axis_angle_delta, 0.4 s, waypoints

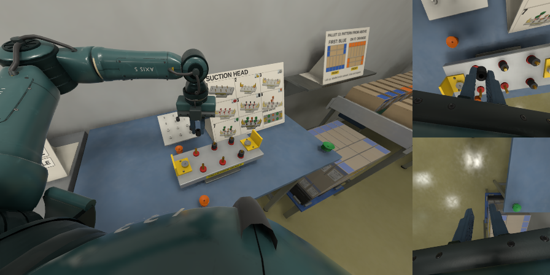R 390 -400 1162, 0 0 -100, 64 77 0, 29. L 438 139 1013, 0 0 -100, 22 -97 0, 18. Base. Head 15 46. Camera 107 21 1339, 67 18 -72, 26 -97 0

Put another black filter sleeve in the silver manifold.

right position: 0.0 0.0 0.0
left position: -4.2 -9.4 -1.5; rotation: -0.85 0.52 0.10 0.2; gripper: 0.0
